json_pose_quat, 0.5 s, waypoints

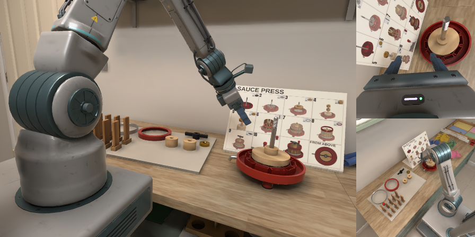R 561 -261 185, 44 -47 -77, -89 -36 -29, 78. Base. Camera -193 -337 344, 89 38 -24, 41 -91 4
{"arm": {"position": [0.561, -0.261, 0.185], "rotation": [0.060, 0.754, -0.561, 0.337], "gripper": 0.078}, "base": [0.000, 0.000, 0.000]}

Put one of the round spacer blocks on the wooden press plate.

{"arm": {"position": [0.627, -0.138, 0.152], "rotation": [-0.143, 0.742, -0.604, 0.254]}}
